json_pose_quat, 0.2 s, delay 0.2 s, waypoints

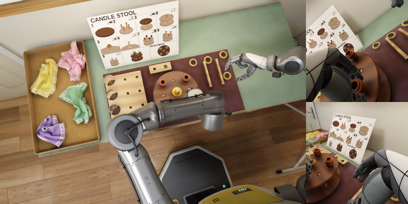R 590 -220 202, -20 54 -82, 94 34 0, 48, tips 13 19 134, 25 83 136, 6 83 135, -11 44 71. L 535 -20 148, 2 4 -100, -100 0 -2, 25, tips 15 -27 134, 26 -67 135, 7 -70 135, -11 -47 60. Base. Camera 423 217 1087, 17 -6 -98, -30 -95 0
{"right": {"position": [0.590, -0.220, 0.202], "rotation": [0.247, -0.548, -0.780, -0.173], "gripper": 0.048, "thumb": [0.013, 0.019, 0.134], "index": [0.025, 0.083, 0.136], "middle": [0.006, 0.083, 0.135], "ring": [-0.011, 0.044, 0.071]}, "left": {"position": [0.535, -0.020, 0.148], "rotation": [0.023, -0.706, 0.708, 0.009], "gripper": 0.025, "thumb": [0.015, -0.027, 0.134], "index": [0.026, -0.067, 0.135], "middle": [0.007, -0.070, 0.135], "ring": [-0.011, -0.047, 0.060]}, "base": [0.000, 0.000, 0.000]}

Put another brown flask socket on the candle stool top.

{"right": {"position": [0.590, -0.219, 0.202], "rotation": [0.246, -0.548, -0.781, -0.171], "index": [0.026, 0.084, 0.135]}, "left": {"position": [0.536, -0.020, 0.145], "rotation": [0.018, -0.706, 0.708, 0.009], "gripper": 0.010, "thumb": [0.012, -0.036, 0.132], "index": [0.025, -0.064, 0.134], "middle": [0.007, -0.064, 0.134], "ring": [-0.011, -0.046, 0.060]}, "base": [-0.001, 0.000, 0.001]}
